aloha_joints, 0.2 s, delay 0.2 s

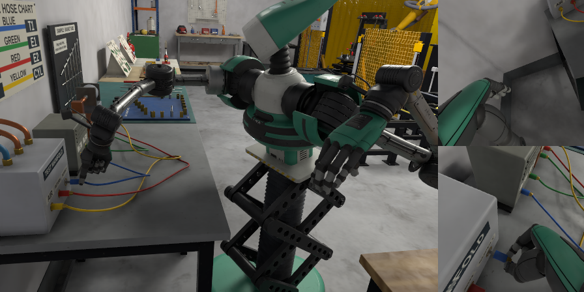R joints 104 22 -101 71 71 -93 170, 653 -148 55, 46 15 -88, -32 -89 -32, 0, tips 12 37 124, 16 57 125, 6 45 63, -10 42 57, -22 41 51. L joints 134 132 -75 143 101 -95 12, 258 403 233, 0 0 -100, -100 0 0, 96, tips 15 12 123, 21 -106 124, 4 -106 125, -13 -107 122, -28 -104 102. Torso joints 182. Base. Camera 776 761 520, -51 -78 -38, -85 53 5
[2.345, 2.308, -1.306, 2.504, 1.768, -1.653, 0.211, 1.00, 0.015, 0.012, 0.123, 0.021, -0.106, 0.124, 0.004, -0.106, 0.125, -0.013, -0.107, 0.122, -0.028, -0.104, 0.102, 1.815, 0.381, -1.761, 1.237, 1.247, -1.628, 2.968, 0.00, 0.012, 0.037, 0.124, 0.016, 0.057, 0.125, 0.006, 0.045, 0.063, -0.010, 0.042, 0.057, -0.022, 0.041, 0.051, 0.182, 0.000, 0.000, 0.000]

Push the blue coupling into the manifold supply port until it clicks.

[2.340, 2.298, -1.310, 2.503, 1.763, -1.650, 0.220, 1.00, 0.015, 0.012, 0.123, 0.021, -0.106, 0.124, 0.004, -0.106, 0.125, -0.013, -0.107, 0.122, -0.028, -0.104, 0.102, 1.811, 0.368, -1.762, 1.189, 1.237, -1.611, 2.941, 0.00, 0.018, 0.063, 0.113, 0.021, 0.032, 0.114, 0.006, 0.044, 0.063, -0.010, 0.044, 0.056, -0.021, 0.041, 0.051, 0.182, 0.000, 0.000, 0.000]
